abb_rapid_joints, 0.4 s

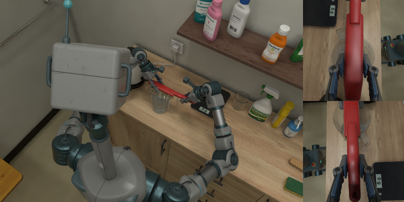R joints 65 27 -41 88 -99 93 -35, 570 -86 199, 8 55 -83, 99 -14 1, 21. L joints 73 23 -51 71 -89 93 -55, 590 65 188, -8 -56 -82, -99 14 0, 34. Torso joints 354. Base. Camera -232 -259 1400, 50 22 -84, 42 -91 1
T_ROB_R: MoveAbsJ [64.7,27.1,-41.2,87.8,-99.5,93.2,-34.5], vmax, fine, tool0;
T_ROB_R: g_MoveTo 21.2;
T_ROB_L: MoveAbsJ [72.8,22.6,-50.9,70.6,-89.3,92.7,-55.3], vmax, fine, tool0;
T_ROB_L: g_MoveTo 34.4;
Set_torso [354.0];
Set_base [0.0,0.0,0.0];

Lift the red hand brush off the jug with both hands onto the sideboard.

T_ROB_R: MoveAbsJ [65.3,27.1,-41.0,87.9,-99.1,93.6,-34.0], vmax, fine, tool0;
T_ROB_R: g_MoveTo 0.0;
T_ROB_L: MoveAbsJ [73.5,22.3,-50.9,70.1,-88.9,93.4,-55.5], vmax, fine, tool0;
T_ROB_L: g_MoveTo 25.1;
Set_base [0.0,-0.2,0.0];
